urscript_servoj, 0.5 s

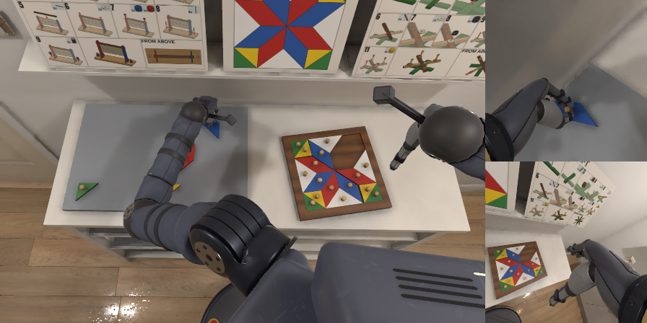R joints 116 6 -84 104 -99 98 -83, 433 86 465, 0 0 -100, 100 0 0, 96, tips 15 -12 123, 21 106 124, 4 106 125, -13 107 122, -28 104 102. L joints -18 39 27 91 35 -54 12, 393 598 40, 0 0 -100, -87 -50 0, 7, tips 15 -33 125, 24 -53 126, 7 -57 126, -10 -40 66, -21 -39 59. Torso joints 833. Base. Camera -24 141 1057, 33 25 -91, 65 -76 3
servoj([2.0259, 0.0962, -1.4594, 1.8125, -1.7342, 1.7050, -1.4469]) # right
rq_move(0) # right
set_thumb([0.015, -0.012, 0.123]) # right
set_index([0.021, 0.106, 0.124]) # right
set_middle([0.004, 0.106, 0.125]) # right
set_ring([-0.013, 0.107, 0.122]) # right
set_little([-0.028, 0.104, 0.102]) # right
servoj([-0.3187, 0.6739, 0.4742, 1.5859, 0.6098, -0.9353, 0.2113]) # left
rq_move(236) # left
set_thumb([0.015, -0.033, 0.125]) # left
set_index([0.024, -0.053, 0.126]) # left
set_middle([0.007, -0.057, 0.126]) # left
set_ring([-0.010, -0.040, 0.066]) # left
set_little([-0.021, -0.039, 0.059]) # left
set_torso([0.833])
set_base([0.000, 0.000, 0.0000])

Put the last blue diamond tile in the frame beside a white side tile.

servoj([-0.3281, 0.7035, 0.4961, 1.6414, 0.6275, -1.0019, 0.2292]) # left
rq_move(255) # left
set_thumb([0.015, -0.039, 0.124]) # left
set_index([0.024, -0.053, 0.125]) # left
set_middle([0.007, -0.054, 0.125]) # left
set_ring([-0.010, -0.041, 0.063]) # left
set_little([-0.021, -0.039, 0.057]) # left
